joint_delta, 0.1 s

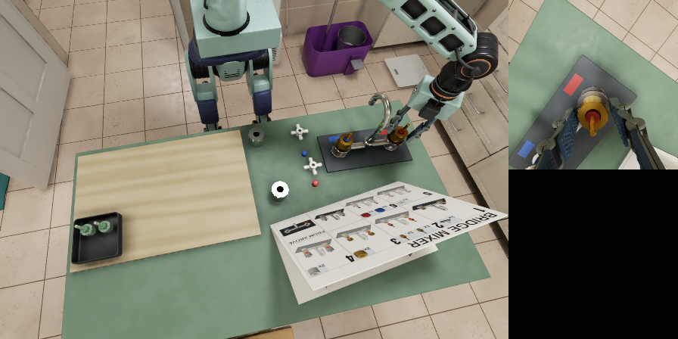R joints -30 58 28 63 -26 65 -81, 488 447 969, 0 0 -100, 65 76 0, 48. Torso joints 431. Base. Camera 804 -71 1639, -39 8 -92, 20 98 1

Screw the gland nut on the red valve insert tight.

R512507527498474507367479
